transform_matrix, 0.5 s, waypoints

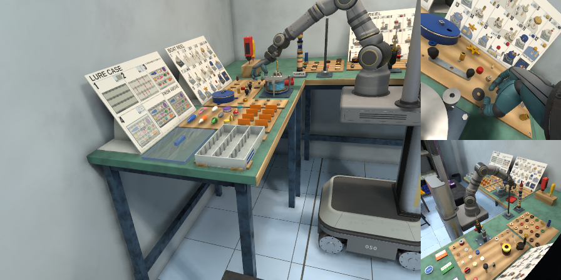R 564 -18 842, 2 20 -98, 100 -8 1, 10, tips 14 20 90, 15 48 90, 5 36 57. Base. Camera 167 1428 1223, 40 -82 -42, -91 -39 -11
matrix: 0.076 0.997 0.023 0.564 0.976 -0.079 0.204 -0.018 0.205 0.007 -0.979 0.842; gripper: 0.010; thumb: 0.014 0.020 0.090; index: 0.015 0.048 0.090; middle: 0.005 0.036 0.057
base: 0.000 0.000 0.000

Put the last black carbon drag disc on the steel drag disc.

matrix: 0.083 0.996 0.019 0.572 0.975 -0.085 0.206 -0.022 0.207 0.001 -0.978 0.816; gripper: 0.000; thumb: 0.014 0.028 0.090; index: 0.016 0.042 0.092; middle: 0.005 0.037 0.062
